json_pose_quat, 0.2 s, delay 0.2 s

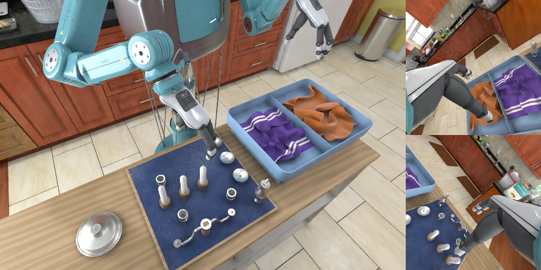R 442 -326 295, 0 0 -100, 100 0 0, 96, tips 15 -11 123, 24 102 125, 6 105 125. L 448 126 372, 0 0 -100, -100 0 0, 96, tips 15 12 123, 21 -106 124, 4 -106 125. Base. Camera 702 -559 713, -46 46 -75, 69 72 2
{"right": {"position": [0.442, -0.326, 0.295], "rotation": [0.000, 0.707, 0.708, 0.000], "gripper": 0.096, "thumb": [0.015, -0.011, 0.123], "index": [0.024, 0.102, 0.125], "middle": [0.006, 0.105, 0.125]}, "left": {"position": [0.448, 0.126, 0.372], "rotation": [0.000, -0.707, 0.707, 0.000], "gripper": 0.096, "thumb": [0.015, 0.012, 0.123], "index": [0.021, -0.106, 0.124], "middle": [0.004, -0.106, 0.125]}, "base": [0.000, 0.000, 0.000]}

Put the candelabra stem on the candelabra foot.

{"right": {"position": [0.499, -0.279, 0.258], "rotation": [-0.001, 0.682, 0.731, -0.001], "gripper": 0.067, "thumb": [0.015, 0.003, 0.125], "index": [0.024, 0.082, 0.126], "middle": [0.006, 0.085, 0.125]}}
